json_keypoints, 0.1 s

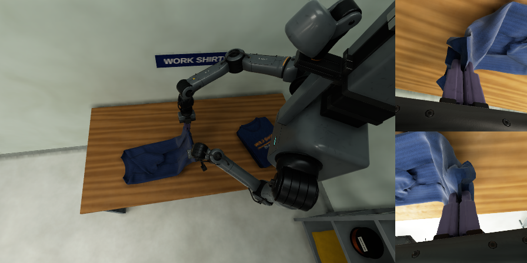R 487 -49 247, -16 24 -96, -81 -59 -1, 6. L 386 90 247, 17 -23 -96, 81 59 0, 5. Base. Camera 310 450 1271, 10 -44 -89, -93 -36 8
{"right": {"points": [506.9, -77.3, 362.1, 497.7, -41.2, 247.3, 477.0, -56.2, 247.1]}, "left": {"points": [365.4, 118.5, 361.8, 396.2, 97.8, 247.0, 375.7, 83.0, 246.9]}, "base": [0.0, 0.0, 0.000]}

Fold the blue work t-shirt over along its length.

{"right": {"points": [507.0, -77.3, 362.2, 496.6, -42.1, 247.4, 478.2, -55.4, 247.2]}, "left": {"points": [365.3, 118.6, 361.8, 394.9, 96.9, 247.0, 376.7, 83.8, 247.0]}, "base": [3.8, 2.7, 0.000]}
